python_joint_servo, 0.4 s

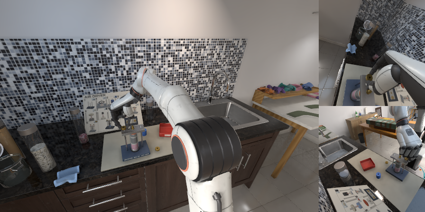R joints -6 15 77 9 84 -92, 633 190 201, 0 -1 -100, 38 93 -1, 12, tips 22 43 176, 22 89 178, 9 64 89, -14 61 79, -32 60 72. Torso joints 430. Camera 31 136 618, 86 -20 -46, -23 -97 0
arm.servo_j([-0.109, 0.268, 1.348, 0.161, 1.470, -1.613])
arm.gripper.move(0.012)
arm.move_thumb(0.022, 0.043, 0.176)
arm.move_index(0.022, 0.089, 0.178)
arm.move_middle(0.009, 0.064, 0.089)
arm.move_ring(-0.014, 0.061, 0.079)
arm.move_little(-0.032, 0.060, 0.072)
torso.move(0.430)

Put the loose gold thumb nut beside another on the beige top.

arm.servo_j([-0.109, 0.268, 1.336, 0.155, 1.483, -1.610])
arm.gripper.move(0.000)
arm.move_thumb(0.023, 0.051, 0.174)
arm.move_index(0.023, 0.081, 0.176)
arm.move_middle(0.009, 0.063, 0.090)
arm.move_ring(-0.015, 0.061, 0.079)
arm.move_little(-0.031, 0.060, 0.072)
